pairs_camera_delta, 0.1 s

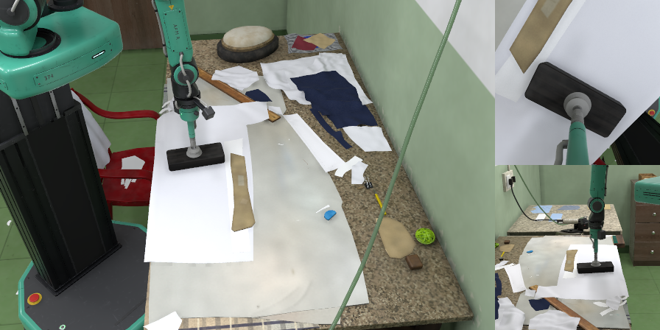R -153 -35 1429, 2 75 67, -69 50 -53, 0. Camera 944, -2 -75 -66

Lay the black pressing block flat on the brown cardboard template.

position x=+0 y=+4 z=+4 rotation rx=+0.2 ry=+0.2 rz=-0.3
